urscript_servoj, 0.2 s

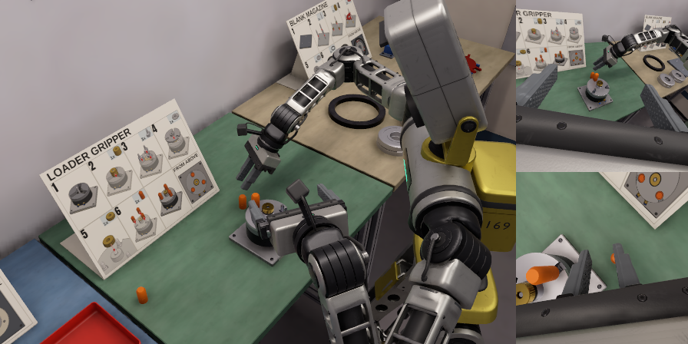R joints 89 57 -98 118 -116 55 42, 488 -165 114, 50 27 -82, 47 -88 0, 30. L joints 42 56 17 121 -60 86 -5, 342 223 424, 37 -88 -30, -92 -40 5, 110. Torso joints 424. Base. Camera 306 822 990, 11 -76 -64, -99 -13 -1
servoj([1.5608, 0.9921, -1.7058, 2.0545, -2.0282, 0.9612, 0.7259]) # right
rq_move(187) # right
servoj([0.7417, 0.9754, 0.2914, 2.1045, -1.0491, 1.4951, -0.0939]) # left
rq_move(0) # left
set_torso([0.424])
set_base([0.000, 0.000, 0.0000])

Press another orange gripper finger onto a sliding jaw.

servoj([1.5031, 0.9872, -1.7371, 2.0027, -2.0911, 0.9122, 0.7471]) # right
rq_move(154) # right
servoj([0.7405, 0.9750, 0.2922, 2.1053, -1.0495, 1.4951, -0.0942]) # left
set_base([0.000, 0.000, -0.0001])
